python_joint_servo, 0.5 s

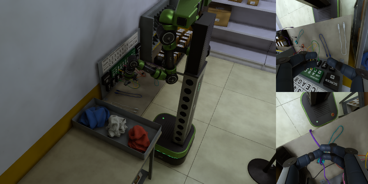R joints -10 -36 126 -26 -102 -65, 223 -220 143, 7 18 -98, 30 93 19, 0, tips 0 -5 130, 12 3 131, -12 4 131. L joints 39 -16 142 -1 -108 -138, 300 323 314, 10 -46 -88, 24 87 -43, 22, tips 0 20 129, 12 -19 130, -12 -19 130. Torso joints 760. Base. Camera -438 1565 1490, 36 -65 -67, -87 -48 1
right.servo_j([-0.170, -0.628, 2.192, -0.456, -1.787, -1.133])
right.gripper.move(0.000)
right.move_thumb(0.000, -0.005, 0.130)
right.move_index(0.012, 0.003, 0.131)
right.move_middle(-0.012, 0.004, 0.131)
left.servo_j([0.676, -0.286, 2.483, -0.013, -1.881, -2.404])
left.gripper.move(0.022)
left.move_thumb(0.000, 0.020, 0.129)
left.move_index(0.012, -0.019, 0.130)
left.move_middle(-0.012, -0.019, 0.130)
torso.move(0.760)
base.move(0.000, 0.000, 0.000)

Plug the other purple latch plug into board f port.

right.servo_j([-0.179, -0.644, 2.309, -0.307, -1.873, -0.895])
right.move_thumb(0.000, 0.007, 0.121)
right.move_index(0.012, -0.005, 0.125)
right.move_middle(-0.012, -0.005, 0.125)
left.move_thumb(0.000, 0.021, 0.129)
left.move_middle(-0.012, -0.018, 0.130)
